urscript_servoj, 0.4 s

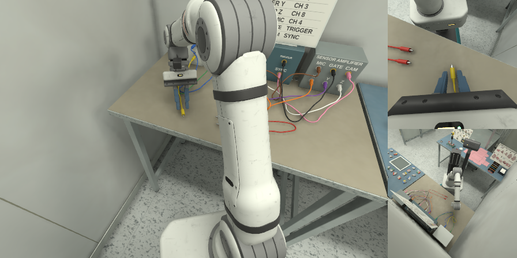R joints -9 25 92 6 92 -170, 493 91 31, -50 2 -87, 4 100 0, 22. Torso joints 307. Base. Head -10 49. Camera 0 137 475, 64 -11 -76, -17 -98 0
servoj([-0.1569, 0.4440, 1.6076, 0.0987, 1.6044, -2.9688])
rq_move(205)
set_torso([0.307])
set_base([0.000, 0.000, 0.0000])
set_head([-0.1748, 0.8594])

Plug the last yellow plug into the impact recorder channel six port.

servoj([-0.1618, 0.4550, 1.6437, 0.0950, 1.5575, -2.9795])
set_base([0.000, 0.000, -0.0001])
